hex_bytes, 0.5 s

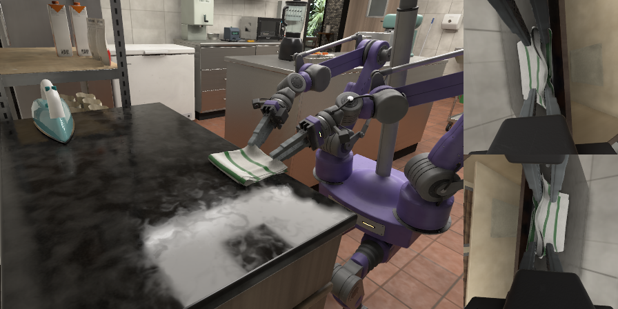R 76 314 756, -49 55 -68, -46 -82 -33, 17. L 127 315 680, -81 46 -37, 38 88 27, 14. Camera 1140, 2 42 91, 100 -4 0

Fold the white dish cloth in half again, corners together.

8217BB776800800800CAF81E83476D800800800D43
